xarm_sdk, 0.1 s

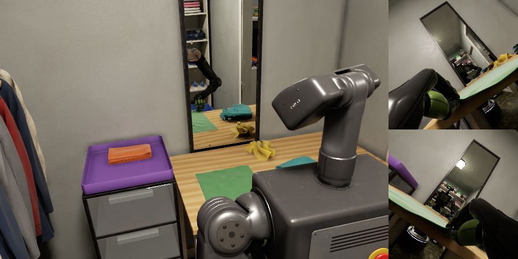R 440 -117 815, 83 18 -53, 52 11 85, 0, tips 15 39 126, 22 52 126, 4 50 126, -12 48 122, -28 49 109. L 438 119 815, 83 -18 -53, -52 11 -85, 0, tips 15 -42 123, 20 -54 126, 5 -52 124, -13 -48 122, -27 -50 109. Base. Camera -411 350 1580, 90 -17 -40, -21 -98 -6
right.set_servo_cartesian([439.6, -116.8, 814.8, 121.8, 0.1, 102.3])
right.set_gripper_position(0)
right.move_thumb(14.6, 39.0, 125.8)
right.move_index(21.8, 52.5, 126.1)
right.move_middle(4.0, 50.4, 126.1)
right.move_ring(-12.3, 47.6, 122.0)
right.move_little(-27.8, 49.4, 109.4)
left.set_servo_cartesian([438.0, 118.5, 814.8, -121.8, -0.1, -101.9])
left.set_gripper_position(0)
left.move_thumb(15.1, -42.0, 122.9)
left.move_index(20.0, -53.8, 125.7)
left.move_middle(4.6, -52.0, 124.1)
left.move_ring(-12.7, -48.1, 122.0)
left.move_little(-27.4, -50.2, 109.5)
base.move(0.0, 0.0, 0.0)

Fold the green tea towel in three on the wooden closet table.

right.set_servo_cartesian([440.9, -117.2, 821.7, 121.8, 0.1, 102.3])
right.move_thumb(15.7, 50.0, 122.2)
right.move_index(20.3, 45.6, 124.2)
right.move_middle(4.1, 47.2, 125.4)
right.move_ring(-12.3, 47.4, 122.0)
right.move_little(-27.7, 49.3, 109.4)
left.set_servo_cartesian([438.9, 118.6, 822.0, -121.8, -0.1, -101.8])
left.move_thumb(19.0, -72.0, 106.9)
left.move_index(19.4, -33.3, 116.2)
left.move_middle(4.6, -44.5, 120.9)
left.move_ring(-12.7, -48.0, 122.0)
left.move_little(-27.4, -49.1, 109.4)
base.move(-0.1, 0.1, 0.0)
